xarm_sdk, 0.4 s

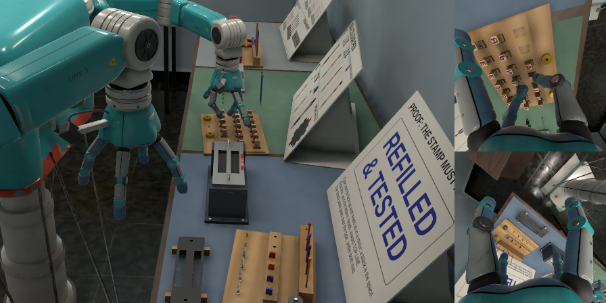R 341 -319 251, 0 0 -100, 0 100 0, 126, tips 0 -73 123, 72 0 123, 0 72 123, -72 0 123. L 426 315 73, 0 0 -100, -78 -63 0, 15, tips 0 14 123, 96 0 108, 0 -14 123, -96 0 108. Base. Camera 516 -965 678, -5 87 -49, 100 9 5
right.set_servo_cartesian([340.6, -319.4, 251.3, 180.0, -0.1, -180.0])
right.set_gripper_position(850)
right.move_thumb(0.0, -72.6, 123.2)
right.move_index(72.4, 0.0, 123.3)
right.move_middle(0.0, 72.4, 123.3)
right.move_ring(-72.4, 0.0, 123.3)
left.set_servo_cartesian([425.5, 315.2, 73.0, -179.9, -0.1, -51.1])
left.set_gripper_position(99)
left.move_thumb(0.0, 14.2, 123.2)
left.move_index(96.3, 0.0, 108.3)
left.move_middle(0.0, -13.8, 122.9)
left.move_ring(-96.3, 0.0, 108.3)
base.move(0.0, 0.0, 0.0)

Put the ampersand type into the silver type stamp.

left.set_servo_cartesian([425.9, 303.7, 59.2, -179.9, -0.1, -79.7])
left.move_thumb(0.0, 13.9, 122.7)
left.move_index(97.1, 0.0, 108.5)
left.move_middle(0.0, -14.2, 123.0)
left.move_ring(-97.1, 0.0, 108.5)
base.move(0.1, 0.0, 0.0)
